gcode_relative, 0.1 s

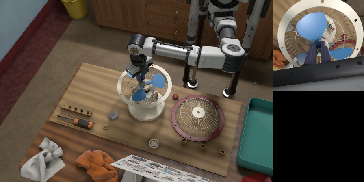R 639 -262 227, 0 0 -100, -87 50 0, 13. Base. Camera 1351 94 1297, -49 -27 -83, -37 93 -8

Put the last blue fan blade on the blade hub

G91 G1 X0.1 Y0.0 Z-1.5 A0.0 B0.0 C0.0 S9.9
